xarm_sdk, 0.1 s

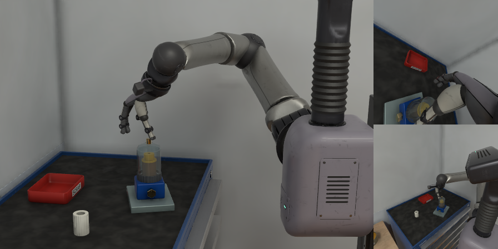R 426 -213 177, -1 1 -100, 69 -73 -1, 78, tips 9 -8 103, 20 82 105, 6 83 105, -9 34 56. Base. Camera 330 1065 532, -1 -97 -25, -100 1 0
arm.set_servo_cartesian([426.5, -213.3, 177.2, -179.3, 0.1, 43.4])
arm.set_gripper_position(823)
arm.move_thumb(9.0, -8.3, 103.1)
arm.move_index(19.9, 82.1, 105.2)
arm.move_middle(5.5, 82.6, 105.3)
arm.move_ring(-8.5, 34.0, 55.7)
base.move(0.0, 0.0, 0.0)

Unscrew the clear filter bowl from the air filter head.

arm.set_servo_cartesian([409.6, -232.5, 180.6, -179.9, -0.1, 11.4])
arm.set_gripper_position(782)
arm.move_thumb(11.0, -4.3, 104.1)
arm.move_index(19.9, 82.0, 105.1)
arm.move_middle(5.5, 82.8, 105.3)
arm.move_ring(-8.5, 34.4, 55.3)
base.move(-0.1, -0.2, 0.0)
